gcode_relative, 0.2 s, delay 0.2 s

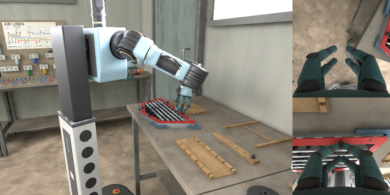R 414 -190 62, -26 6 -96, -34 -94 3, 7, tips 18 -11 130, 19 12 131, -19 5 130, -19 -5 130. L 398 322 163, 0 0 -100, 0 -100 0, 20, tips 19 18 131, 19 -18 131, -19 -18 131, -19 18 131. Base. Camera -404 -937 467, 59 76 -29, 79 -62 -2

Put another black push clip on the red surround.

T1 G91 G1 X0.0 Y0.8 Z-0.3 A0.0 B0.0 C0.0 S0.0
T2 G91 G1 X0.0 Y0.0 Z0.0 A0.0 B0.0 C0.0 S20.4
